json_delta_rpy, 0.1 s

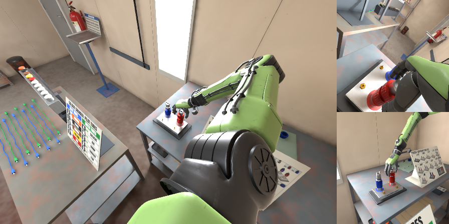R 360 -526 975, 1 -4 -100, 99 13 0, 62, tips 15 8 125, 24 85 126, 6 85 126, -10 40 66. Base. Head -52 50. Camera 97 -61 1628, 39 -51 -77, -79 -61 0

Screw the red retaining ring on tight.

{"arm": {"rotation": {"roll": -1.3, "pitch": -0.4, "yaw": 3.1}}}
